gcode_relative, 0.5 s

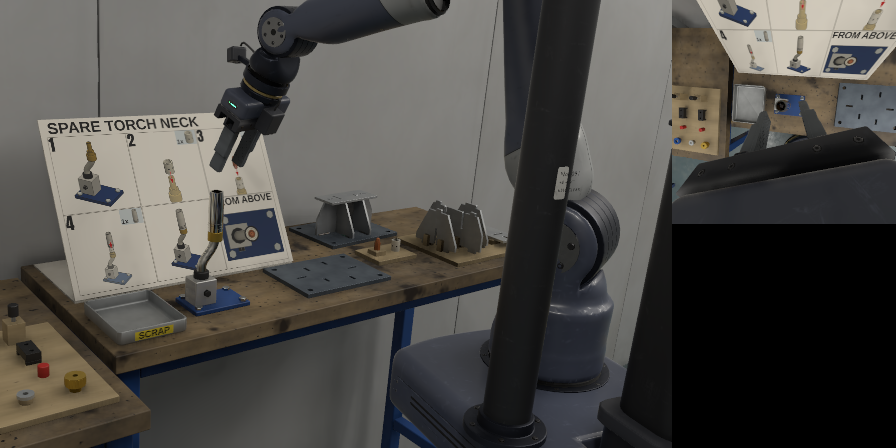R 491 293 241, 35 24 -90, 55 -83 0, 44. Base. Camera -654 675 513, 86 -43 -29, -43 -90 8

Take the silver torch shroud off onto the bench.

G91 G1 X9.3 Y14.4 Z-69.5 A-1.2 B1.7 C0.8 S43.8
